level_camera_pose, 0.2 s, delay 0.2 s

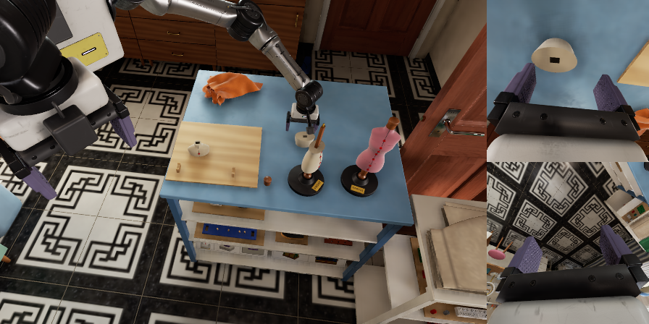R -183 300 219, 0 100 0, 71 0 70, 94. L 235 935 829, 0 100 0, -99 0 11, 94. Base. Camera 1029, 1 82 58, 100 -1 0
R454575305500600500571500570094 L559734457500600500401500511094 B500500500

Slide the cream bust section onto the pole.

B485519481
